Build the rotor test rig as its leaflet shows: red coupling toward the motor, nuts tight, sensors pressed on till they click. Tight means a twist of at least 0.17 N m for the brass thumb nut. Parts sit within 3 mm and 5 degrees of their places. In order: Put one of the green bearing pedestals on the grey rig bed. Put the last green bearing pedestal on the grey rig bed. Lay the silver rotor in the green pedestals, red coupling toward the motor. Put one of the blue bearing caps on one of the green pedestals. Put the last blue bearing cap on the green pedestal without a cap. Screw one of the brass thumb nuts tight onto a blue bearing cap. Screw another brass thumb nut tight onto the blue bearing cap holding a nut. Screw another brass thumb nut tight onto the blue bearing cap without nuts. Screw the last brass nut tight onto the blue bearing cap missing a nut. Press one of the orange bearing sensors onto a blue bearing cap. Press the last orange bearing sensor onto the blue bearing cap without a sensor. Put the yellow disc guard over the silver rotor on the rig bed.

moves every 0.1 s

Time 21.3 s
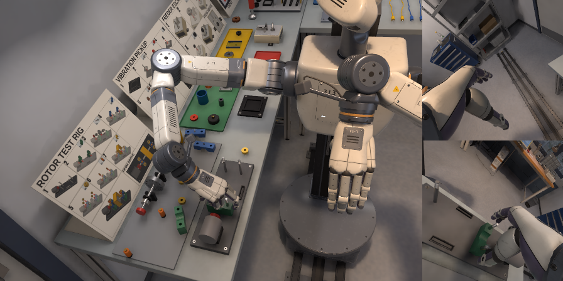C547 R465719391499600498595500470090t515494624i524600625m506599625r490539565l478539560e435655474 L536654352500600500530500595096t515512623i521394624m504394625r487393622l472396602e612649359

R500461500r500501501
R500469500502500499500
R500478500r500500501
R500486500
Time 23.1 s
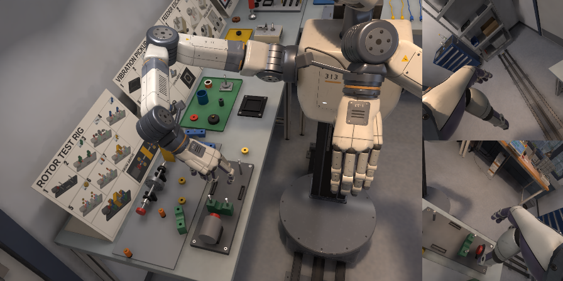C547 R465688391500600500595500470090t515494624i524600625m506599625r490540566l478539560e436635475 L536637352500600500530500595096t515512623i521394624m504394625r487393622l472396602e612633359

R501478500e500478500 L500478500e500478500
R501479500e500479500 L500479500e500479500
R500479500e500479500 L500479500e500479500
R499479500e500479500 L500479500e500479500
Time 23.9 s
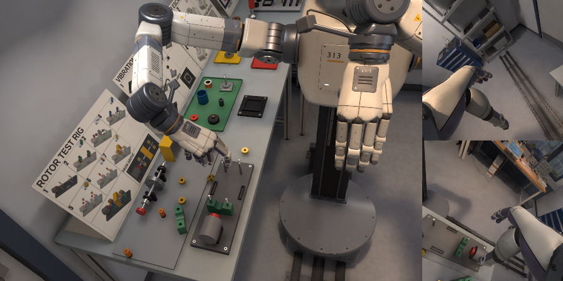C547 R465670391500600500595500470090t515494624i524600625m506599625r490540566l478539560e436617475 L536620352500600500530500595096t515512623i521394624m504394625r487393622l472396602e612615359

hold
hold
hold
hold
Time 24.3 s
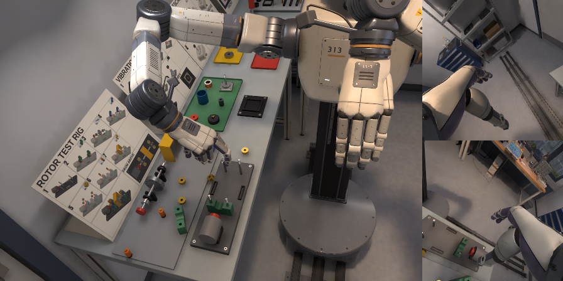C547 R465669391500600500595500470090t515494624i524600625m506599625r490540566l478539560e436615475 L536619352500600500530500595096t515512623i521394624m504394625r487393622l472396602e612613359

hold
hold
R500499500 B496500500
B484500500
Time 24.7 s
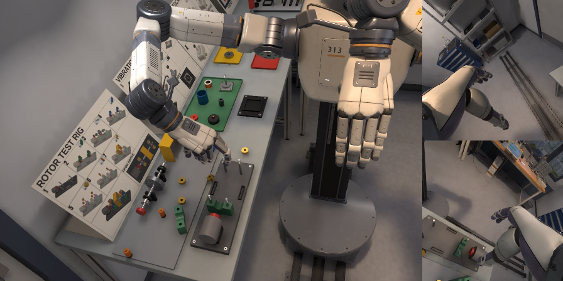C547 R466669391500600500595500470090t515494624i524600625m506599625r490540566l478539560e436615475 L536619352500600500530500595096t515512623i521394624m504394625r487393622l472396602e612613359

B468500500
B453500500
B446500500
B447500501
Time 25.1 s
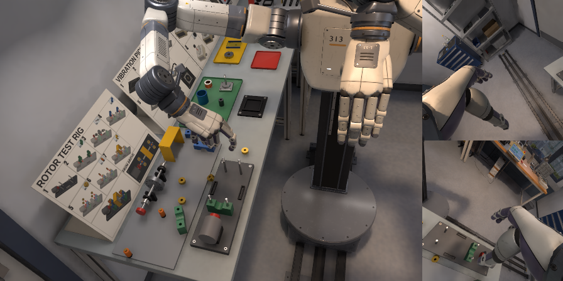C547 R471669407500600500595500470090t515494624i524600625m506599625r490540566l478539560e441615491 L541619368500600500530500595096t515512623i521394624m504394625r487393622l472396602e618613375

B456500501
B471500500
hold
hold
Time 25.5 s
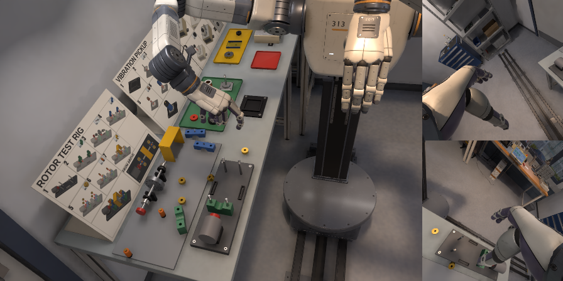C547 R475668421500600499595500470090t515494624i524600625m506599625r490540566l478539560e445615504 L546618383500600500530501595096t515512623i521394624m504394625r487393622l472396602e622613388

hold
hold
hold
hold
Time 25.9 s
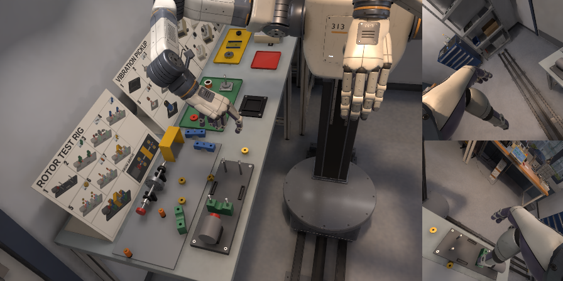C547 R474669418500600500595500470090t515494624i524600625m506599625r490540566l478539560e445615503 L545619380500600500530500595096t515512623i521394624m504394625r487393622l472396602e621613387

hold
hold
hold
hold
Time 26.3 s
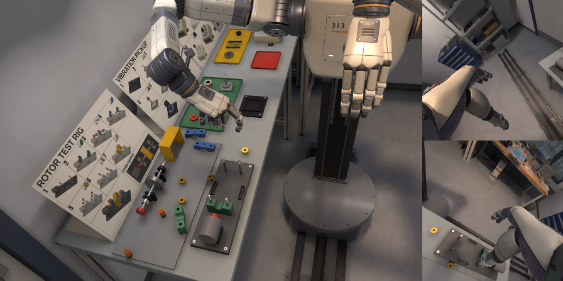C547 R475669419500600500595500470090t515494624i524600625m506599625r490540566l478539560e445615503 L545619380500600500530500595096t515512623i521394624m504394625r487393622l472396602e622613387

R499501500500501500500t500499500m500501500
R495508496499505501500t500498500i500502500m500502500
R488518490498509503500
R481529483496515504500
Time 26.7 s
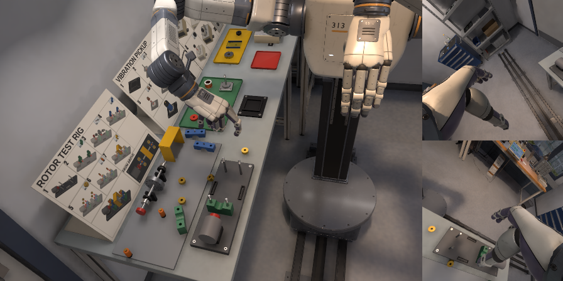C547 R473672417499600499593501464094t515493624i524602625m506601625r490540566l478539560e445616503 L545618381500600500530500595096t515512623i521394624m504394625r487393622l472396602e622613387

R475536477495520505500
R473541475495522506500
R472541475494523506500
R472542474494523506500
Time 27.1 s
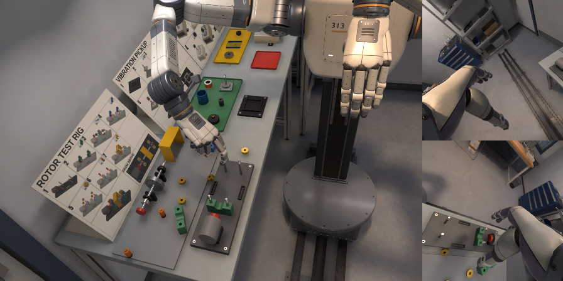C547 R462687408490599494579504439094t515492624i524602625m506601625r490540566l478539560e444618501 L545618381500600500530500595096t515512623i521394624m504394625r487393622l472396602e622613387

R471543473494524506500
R472543473494524507500
R472543473494524507500
R472543473494523507500
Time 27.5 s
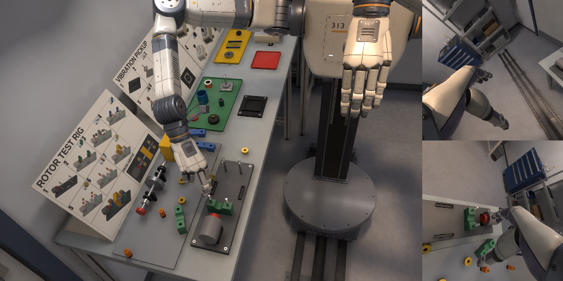C547 R450705397479598492554505416094t515492624i524602625m506601625r490540566l478539560e445617491 L545618381500600500530500595096t515512623i521394624m504394625r487393622l472396602e622613387

R473543473494523507500
R476539476494521506500
R478533478494518505500
R483523483496514504500e530494443
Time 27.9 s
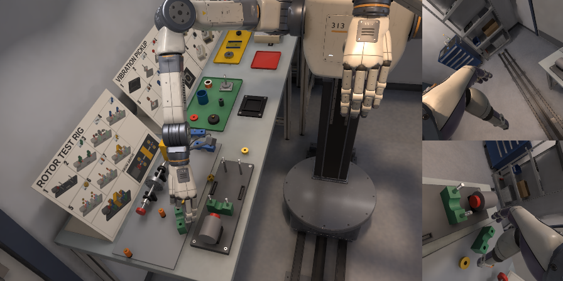C547 R440720388470595493528502404094t515492624i524602625m506601625r490540566l478539560e453612467 L545619380500600500530500595096t515512623i521394624m504394625r487393622l472396602e621613387

R489515489497509504500e523498461
R494507495e513499479
Re506500491
hold
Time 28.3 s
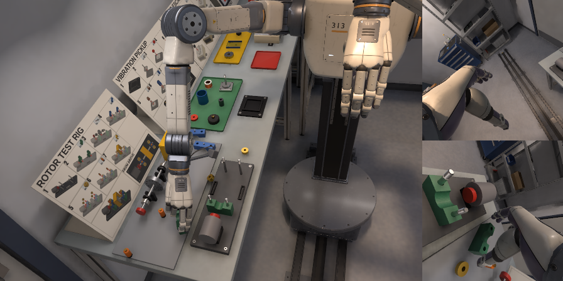C547 R436724385466594493520500402094t515492624i524602625m506601625r490540566l478539560e459612457 L545618380500600500530500595096t515512623i521394624m504394625r487393622l472396602e622613387

R500500500500501500500
hold
hold
hold
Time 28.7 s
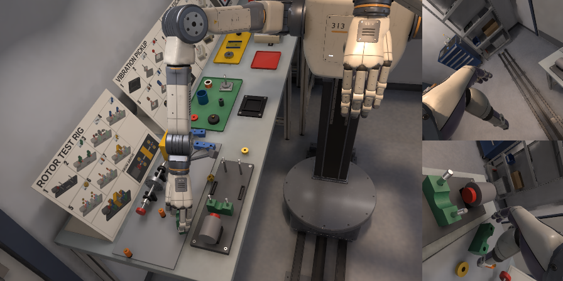C547 R436724385466594493519500402094t515492624i524602625m506601625r490540566l478539560e460612457 L545618380500600500530500595096t515512623i521394624m504394625r487393622l472396602e622613387

R498508500
R495515499
R494517499
R495513499
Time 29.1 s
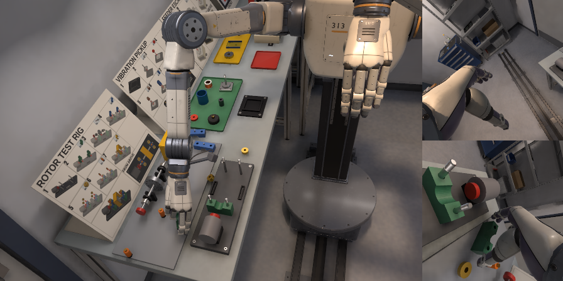C547 R435729384466594493519500402094t515492624i524602625m506601625r490540566l478539560e459616456 L545618381500600500530500595096t515512623i521394624m504394625r487393622l472396602e622613387

R498507499500499500500
hold
R500499500
hold
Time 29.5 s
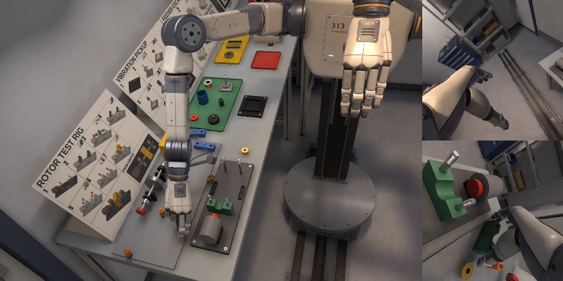C547 R434730384466594493520500402094t515492624i524602625m506601625r490540566l478539560e457618456 L545618381500600500530500595096t515512623i521394624m504394625r487393622l472396602e622613387

hold
Rt500506500i500494500m500495500
hold
Rt500505500m500495500
Rt500505500i500495500m500495500
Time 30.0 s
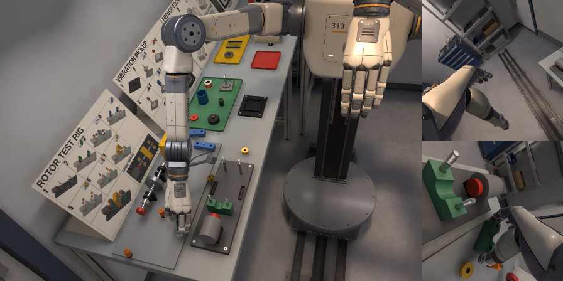C547 R434730384466594493520500402083t515498624i524596625m506596625r490540566l478539560e457618457 L545618380500600500530500595096t515512623i521394624m504394625r487393622l472396602e622613387

Rt500506500i500495500m500495500
Rt500506500i500495500m500495500
Rt500501500i499500500m500495500
Rt500508501i499496501m500497500
Rt500522500i499490501m500491500r500500497l501500498
Rt501535496i499483500m500485498
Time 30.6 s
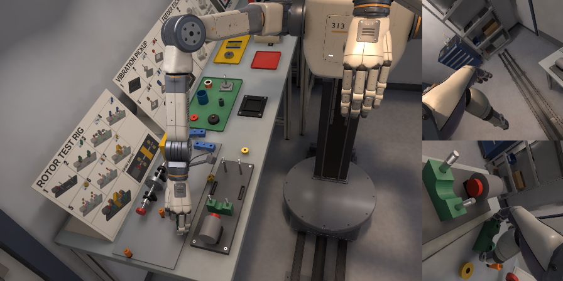C547 R434730384466594493520500402074t515503625i523591626m506592625r490540566l479539559e457618457 L545618380500600500530500595096t515512623i521394624m504394625r487393622l472396602e622613387

Rt502537495i499482500m500483498r500500497l501500497
Ri499481499m500482497r500500497
Rr500500497l501500497
Rr500500497
R500493500t502536495m499482498r500500497l500500498
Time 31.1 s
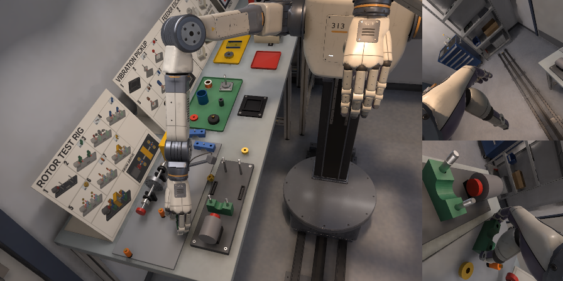C547 R434730384466594493520500402072t515504625i524591625m507591625r490540560l479539555e457618457 L545618380500600500530500595096t515512623i521394624m504394625r487393622l472396602e622613387

R500483500r500501497l500500498
R500471500
R501464500l500501498
R503460503500499500500r499501498
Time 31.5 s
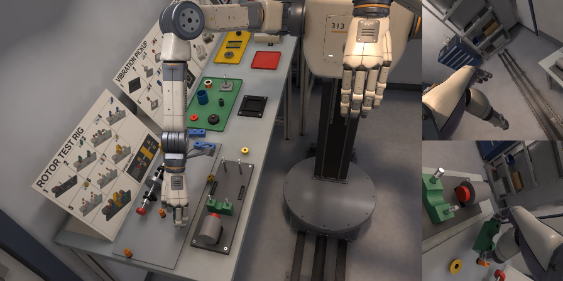C547 R434719384466594493520500402072t515504625i523591625m506591625r491541558l479540552e458611460 L545619380500600500530500595096t515512623i521394624m504394625r487393622l472396602e622613387

R507460507500496500500
R515467516500489500500
R525478528501481500500r500502499l500501499e474503560
R533489538501475499500e468521572
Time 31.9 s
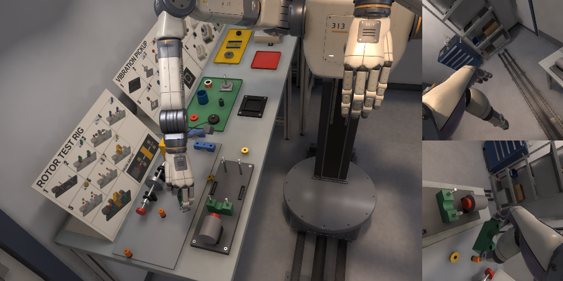C547 R442708392468594488537501407072t515504625i523591625m506591625r490542556l478541551e453605476 L545619380500600500530500595096t515512623i521394624m504394625r487393622l472396602e622613387

R538496542500472499500e470536574
R540499542500471499500e476547572
R541500542500470500500e484549564
R541500543500469500500
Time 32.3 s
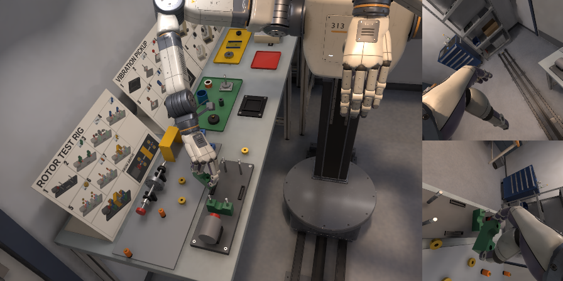C547 R458707408475594476571500429072t515504625i523591625m506591625r490543556l478541551e444621504 L545618380500600500530500595096t515512623i521394624m504394625r487393622l472396602e622613387

R541501543500470500500
R538501541500472499500
R534501537501475499500
R528501530501479499500
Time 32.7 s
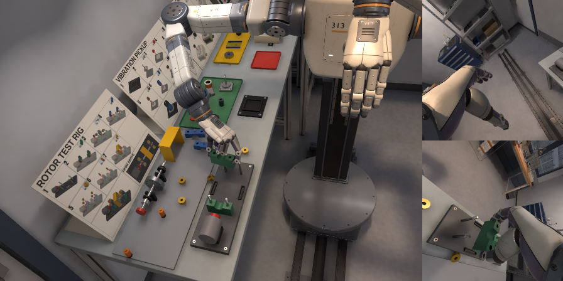C547 R473707423486594468592500460072t515504625i523591625m506591625r490543556l478541551e444642523 L545618381500600500530500595096t515512623i521394624m504394625r487393622l472396602e622613387

R519501521501485500500
R511501512501492500500
hold
R501500502500499499500
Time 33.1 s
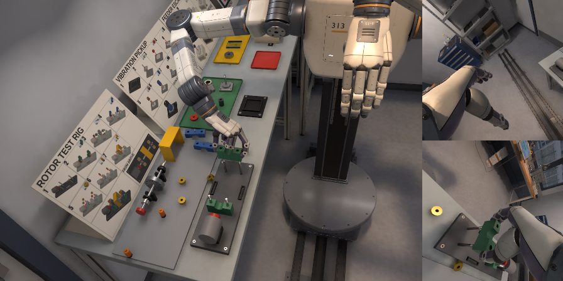C547 R477707427489594467595501469072t515504625i523591625m506591625r490543556l478541551e446651527 L545618380500600500530500595096t515512623i521394624m504394625r487393622l472396602e622613387

hold
hold
R500500500501500500500
R501501499
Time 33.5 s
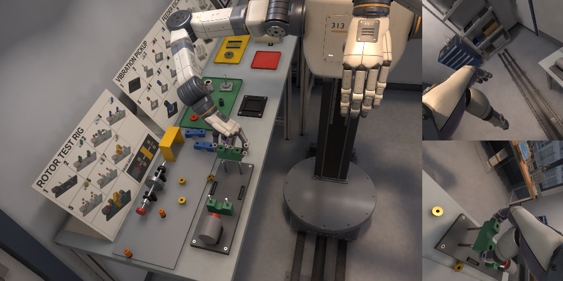C547 R477708428490594468595500470072t515504625i523591625m506591625r490543556l478541551e446652527 L545618381500600500530500595096t515512623i521394624m504394625r487393622l472396602e622613387

R501503499500500500500
R501505499
R500506500
R500505500
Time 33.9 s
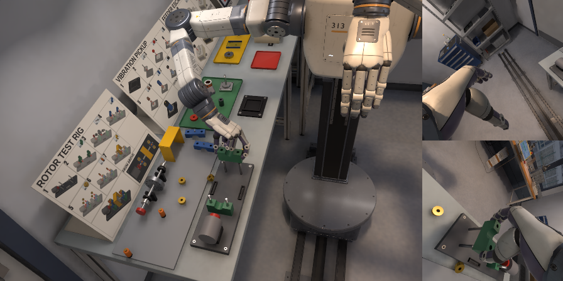C547 R477710427490594468595500470072t515504625i523591625m506591625r490543556l478541551e445650526 L545618380500600500530500595096t515512623i521394624m504394625r487393622l472396602e622613387

R500505500
R500505500e499495498
R500506500e499495497
R500506500e498492497
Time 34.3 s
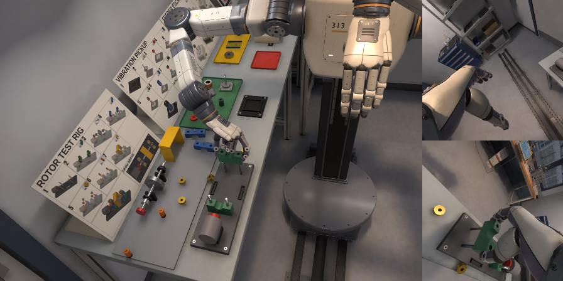C547 R477712427490594467595500470072t515504625i523591625m506591625r490543556l478541551e445649525 L545618380500600500530500595096t515512623i521394624m504394625r487393622l472396602e622613387

R500506500
R501506500
R501505500t501536495i500482500
R500505500
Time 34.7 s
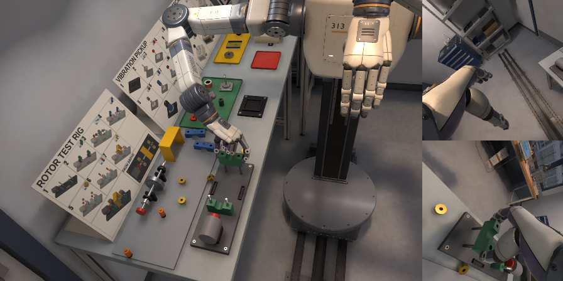C547 R477714427490594467595500470072t515504625i524591626m506591625r490543556l478541551e444645524 L545618380500600500530500595096t515512623i521394624m504394625r487393622l472396602e621613388

R500506500
R500506500
R500506500
R500506500
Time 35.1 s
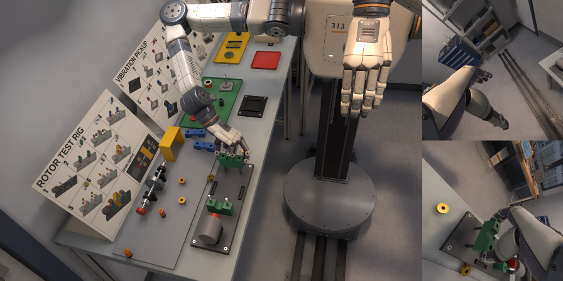C547 R477717427490594468595500470072t515504625i524591626m506591625r490543556l478541551e443640521 L545618380500600500530500595096t515512623i521394624m504394625r487393622l472396602e621613388

R500505500
R500505500e499490491
R500506500e499491491
R500506500e499493492
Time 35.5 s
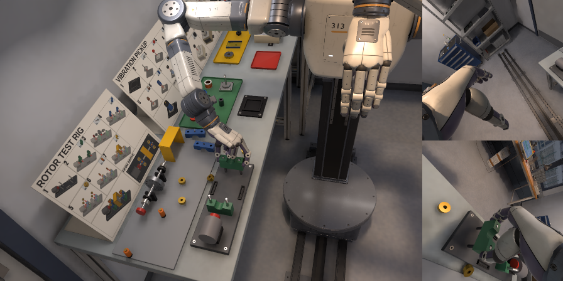C547 R477720427490594468595500470072t515504625i524591626m506591625r490543556l478541551e443636518 L545619380500600500530500595096t515512623i521394624m504394625r487393622l472396602e621613388

R500506500e499494495
R500505500e499494495
R500506500
R501506500
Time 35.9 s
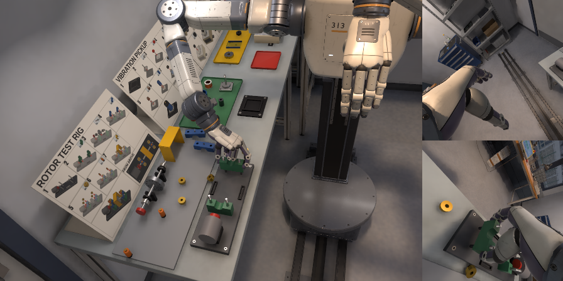C547 R477722427490594468595500470072t515504625i524591626m506591625r490543556l478541551e443634515 L545618380500600500530500595096t515512623i521394624m504394625r487393622l472396602e622613387

R501506500
R500505500
R500506500
R500506500
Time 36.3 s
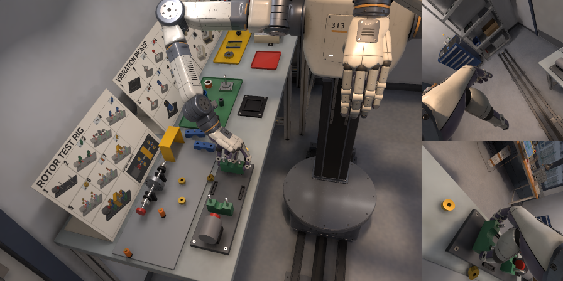C547 R477725427490594467595500470072t515504625i524591626m506591625r490543556l478541551e442634513 L545618380500600500530500595096t515512623i521394624m504394625r487393622l472396602e622613387

R500506500e500497492
R500505500e500497492
R500505500e500498493
R501505500
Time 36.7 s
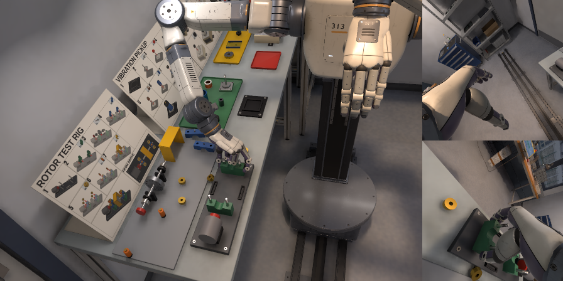C547 R477727427490594467595500470072t515504625i524591626m506591625r490543556l478541551e442632511 L545619380500600500530500595096t515512623i521394624m504394625r487393622l472396602e621613388

R500506501
R500506500
R500504500
R500499500t503536495
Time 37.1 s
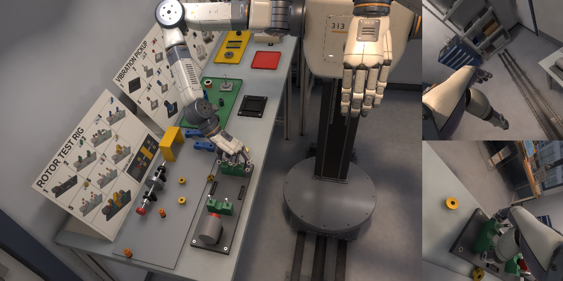C547 R477728427490594467595499470072t514504625i524591626m506591625r490543556l478541551e442633510 L545618381500600500530500595096t515512623i521394624m504394625r487393622l472396602e621613388

hold
hold
hold
hold
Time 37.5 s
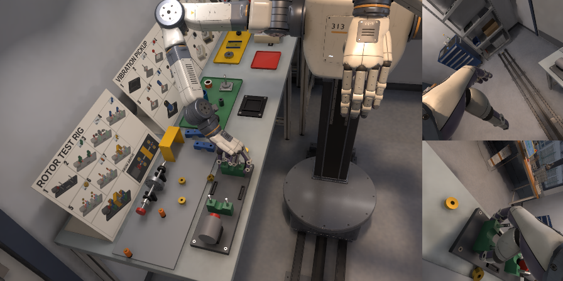C547 R477728427490594467595500470072t515504625i524591626m506591625r490543556l478541551e442633510 L545619380500600500530500595096t515512623i521394624m504394625r487393622l472396602e621614388

hold
R500500500t503531497i499484500m499485499
Rt501513500i499493500m500494500
Rt500499500i500501500m500501500
Rt500497500i500503500m500503500
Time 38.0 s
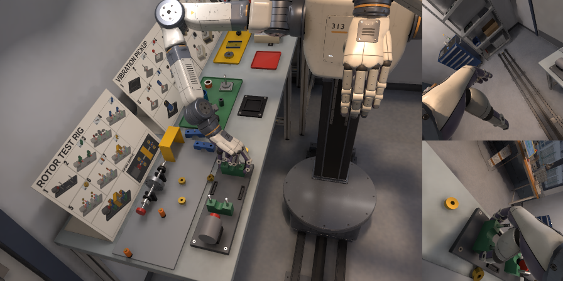C547 R477728427490594467595500470074t516503625i524592625m506592626r490543556l478541551e442633510 L545618380500600500530500595096t515512623i521394624m504394625r487393622l472396602e621614388

Rt500496500i500505500m500505500
Rt500491500i500508500m500508500r500499504l500500502
Rt500493500i500505500m500505500l500499503
Rt500497500r500497504l501498506
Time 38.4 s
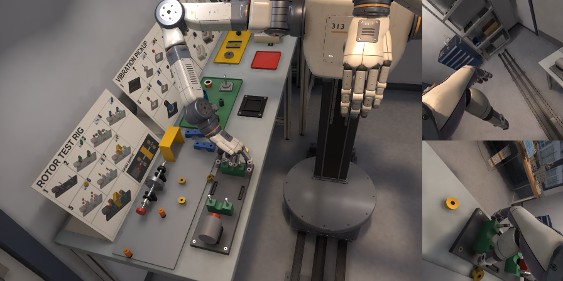C547 R477728427490594467595500470091t515494625i524600625m506599626r490542559l478541553e442633510 L545618380500600500530500595096t515512623i521394624m504394625r487393622l472396602e621614388

Rr500499505
Rr500499505l500500503
R500499500r500500504l500500502
R500490500l500500502
